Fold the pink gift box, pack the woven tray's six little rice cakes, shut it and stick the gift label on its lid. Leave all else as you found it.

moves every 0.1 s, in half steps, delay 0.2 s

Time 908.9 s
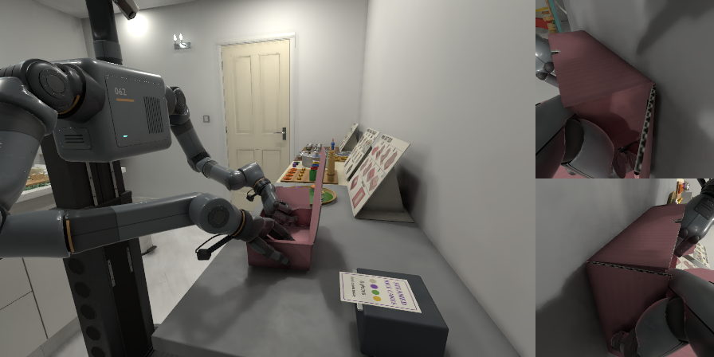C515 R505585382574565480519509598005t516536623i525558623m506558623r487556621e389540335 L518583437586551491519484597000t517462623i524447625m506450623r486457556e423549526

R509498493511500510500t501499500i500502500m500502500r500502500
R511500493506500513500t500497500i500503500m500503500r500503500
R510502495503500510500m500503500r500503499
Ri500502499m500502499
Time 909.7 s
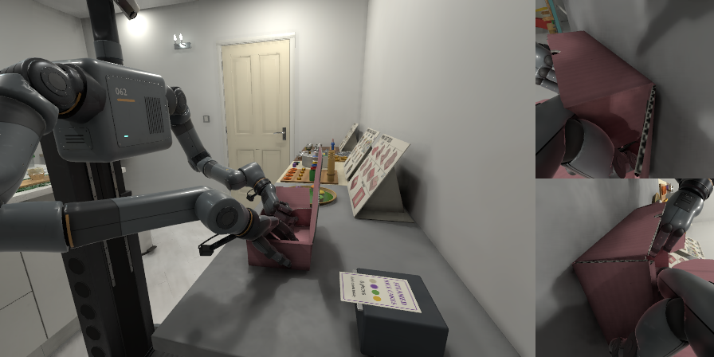C515 R506584381566574488518500598017t516531623i525565623m506564623r486563620e393534330 L518584437585552491520484597000t517462623i524447625m506450622r486457556e423548526

R508506501498500506500m500498500 L509530505
R510506502499500508500i500497500r500498500 L509532505501500498500
R510508502500500506500 L509534505500500500500
Rt501502500i500505501m500503501r500499501 L509534505500500500500
Rt501504500r500497501
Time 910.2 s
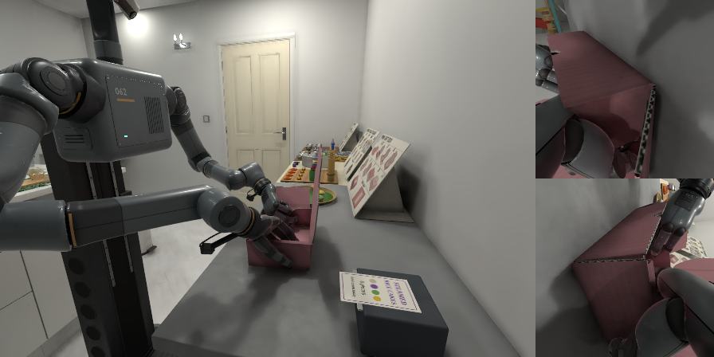C515 R506584381564576487518501598016t516531623i525564623m506563623r486562620e395534330 L518584437585552492520484597000t517462623i524447625m506450622r486457556e423548526

R507506498504500499500i500505501m500503501r500501500
R505506498508500496500t500504501 L511532506
R504508495507502492500t501505499i500498500m500499500r500502500
R504508499498502487500t502518493i499490498m500494498r500499499
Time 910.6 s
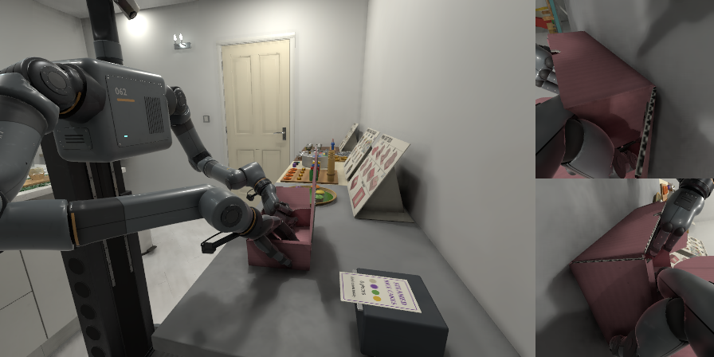C515 R506585382564576488518500598018t517534623i526569624m506566624r486561621e395534330 L518584437584553492520484597000t517462623i524447625m506450622r486457556e424548527

R504510501489500483500t504529486i499483495m500490497r500495498
R503516503487500483500t504530484i499484494m500490496r501493498
R502524507488500485500t504529485i499488496m500492497r500494498
R500532506488498487500t504530484i499488495r500497499
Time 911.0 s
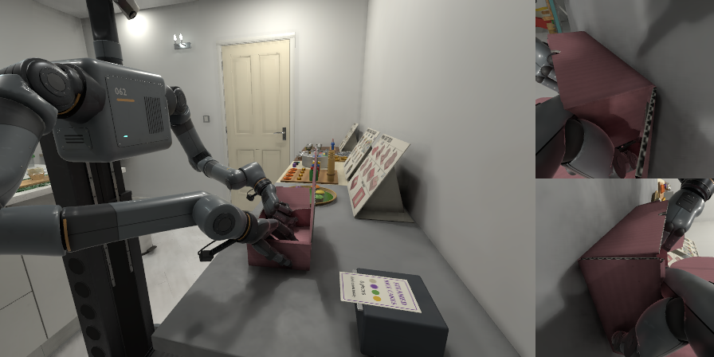C515 R506585381570570487519499598005t517540622i525561623m506562623r486562620e391536331 L518584437584553492520484597000t517462623i524447625m506450622r486457556e424548527

R500538506486496486500r500496499
R499542508488496485500i499488496r500497499
R500546506490496486500t504529485i499489496
Rt504528485m500495498r500497499
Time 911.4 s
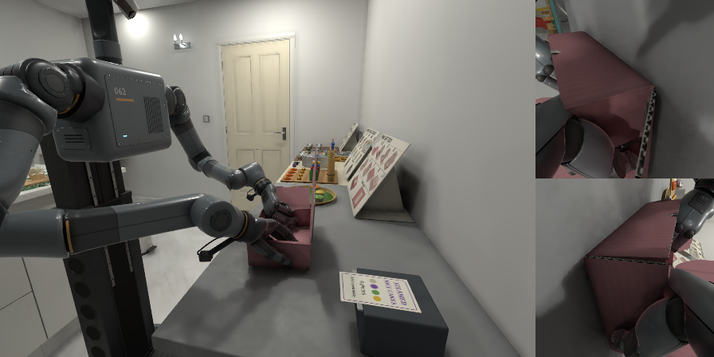C515 R507585381573566481520506598004t517540622i525560622m506560623r486560620e390539334 L518584437584553492520484597000t517462623i524447625m506450622r486457556e424548526

Rt504527486i499490496r500498500
R501544504t504526488i499491497
Rt504525488i499492497m500496498
R501542504t505528486i499490496r500499500
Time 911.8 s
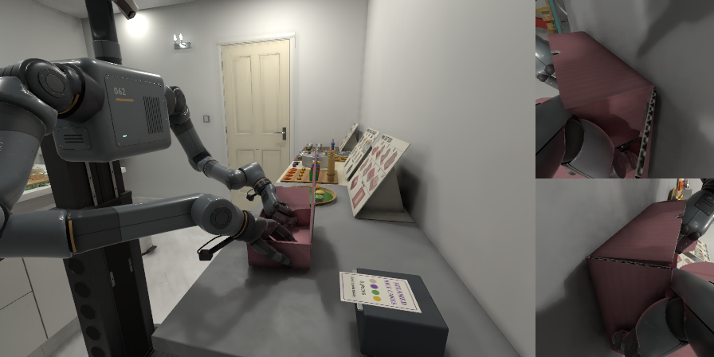C515 R506586381573565479520509598004t516539622i525560622m506559623r486558620e390540335 L517584437584553492520484597000t518462623i524447625m506450622r486457556e424548526

R501530503t505531484i499489496m500495498
R501518503t505529486i499491496m500496498r500500499
R501510503t504523490i500494498m500497499r500501500e472516513
R501502504t502516494i500496499m500498500e474514512
R502496507498496487500t500505498i500498499m500499499r500499500e481506506
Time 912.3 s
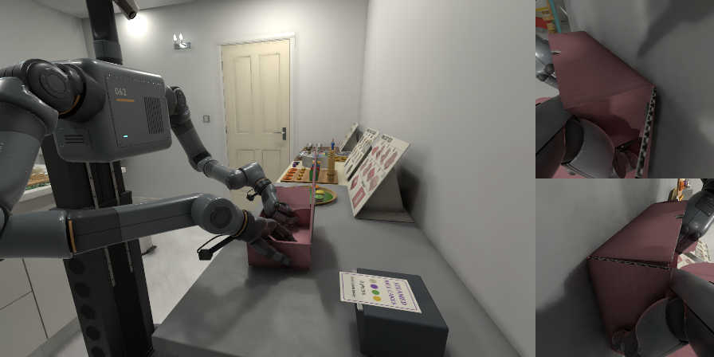C515 R506585381573565479520510598004t516539622i525560623m506560623r486559620e390540335 L518584437584553492520484597000t517462623i524447625m506450622r486457556e424548527

R502488505t499500500i500499500m500500499r500499500
R501472504503496497500t498499500i500501500m500501500r500501500 L509532505
R499456504508498507500t499501499m500501500r500501500
R497440501515500518500t499500499m500501500r500502500
